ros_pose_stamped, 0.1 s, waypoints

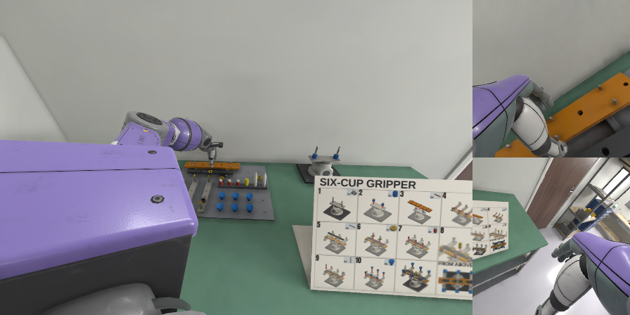R 422 -224 476, 0 0 -100, 100 0 0, 96, tips 15 -12 123, 21 106 124, 4 106 125, -13 107 122. L 339 779 49, 1 2 -100, -49 -87 -2, 63, tips 15 -10 124, 21 -88 126, 4 -89 125, -12 -86 122. Base. Head 63 32. Camera 127 80 517, 39 76 -52, 89 -45 0
right_pose: {position: {x: 0.4218, y: -0.2237, z: 0.4755}, orientation: {x: 0.707, y: 0.707, z: 0.000, w: 0.001}}
right_gripper: {position: 0.0960}
right_thumb: {thumb_x: 0.0149, thumb_y: -0.0120, thumb_z: 0.1231}
right_index: {index_x: 0.0211, index_y: 0.1056, index_z: 0.1242}
right_middle: {middle_x: 0.0039, middle_y: 0.1062, middle_z: 0.1253}
right_ring: {ring_x: -0.0125, ring_y: 0.1067, ring_z: 0.1216}
left_pose: {position: {x: 0.3389, y: 0.7792, z: 0.0494}, orientation: {x: -0.967, y: 0.255, z: -0.001, w: 0.010}}
left_gripper: {position: 0.0634}
left_thumb: {thumb_x: 0.0152, thumb_y: -0.0103, thumb_z: 0.1245}
left_index: {index_x: 0.0206, index_y: -0.0885, index_z: 0.1258}
left_middle: {middle_x: 0.0038, middle_y: -0.0888, middle_z: 0.1253}
left_ring: {ring_x: -0.0123, ring_y: -0.0857, ring_z: 0.1215}
base: {forward: 0.0000, left: 0.0000, turn_left: 0.000}
head: {pan: 1.101, tilt: 0.550}

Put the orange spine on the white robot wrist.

right_pose: {position: {x: 0.4212, y: -0.2233, z: 0.4760}, orientation: {x: 0.707, y: 0.707, z: 0.000, w: 0.000}}
left_pose: {position: {x: 0.3393, y: 0.7801, z: 0.0404}, orientation: {x: -0.966, y: 0.260, z: -0.001, w: 0.015}}
left_gripper: {position: 0.0551}
left_thumb: {thumb_x: 0.0152, thumb_y: -0.0163, thumb_z: 0.1245}
left_index: {index_x: 0.0206, index_y: -0.0841, index_z: 0.1257}
left_middle: {middle_x: 0.0039, middle_y: -0.0840, middle_z: 0.1253}
left_ring: {ring_x: -0.0123, ring_y: -0.0840, ring_z: 0.1214}
base: {forward: 0.0005, left: -0.0002, turn_left: 0.000}
head: {pan: 1.099, tilt: 0.550}
